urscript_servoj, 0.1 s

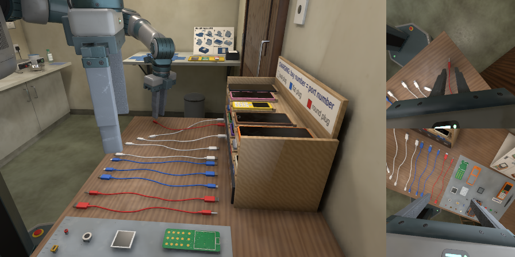R joints -37 124 32 126 -73 67 -127, 465 -355 253, 0 0 -100, 0 -100 0, 128. L joints 79 32 -98 103 82 -87 -154, 543 164 46, -12 12 -99, 72 69 0, 26. Torso joints 756. Camera 524 -717 416, 16 88 -45, 98 -18 0
servoj([-0.6512, 2.1631, 0.5656, 2.2053, -1.2815, 1.1664, -2.2196]) # right
rq_move(0) # right
servoj([1.3814, 0.5588, -1.7110, 1.7993, 1.4311, -1.5250, -2.6873]) # left
rq_move(203) # left
set_torso([0.756])

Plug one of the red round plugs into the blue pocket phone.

servoj([-0.6523, 2.1630, 0.5650, 2.2055, -1.2830, 1.1654, -2.2192]) # right
servoj([1.3772, 0.5672, -1.7467, 1.8274, 1.3873, -1.4966, -2.8044]) # left
